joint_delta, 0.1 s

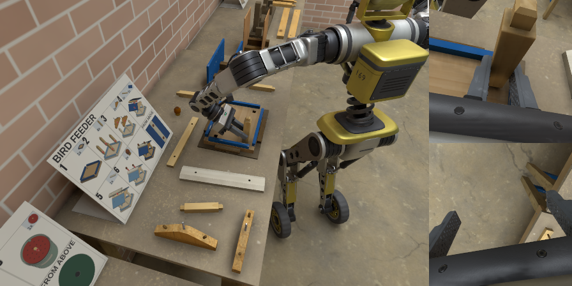R joints 92 45 -57 127 -67 115 -92, 299 -164 293, 0 0 -100, 0 100 0, 110. L joints 70 121 -119 99 -57 96 -159, -8 443 72, -43 -73 -53, -86 51 1, 23. Torso joints 381. Base. Camera -702 734 794, 67 -17 -72, -24 -97 0

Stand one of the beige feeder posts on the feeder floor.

R501499500500500500501500 L503492489493501492496477 B500500500
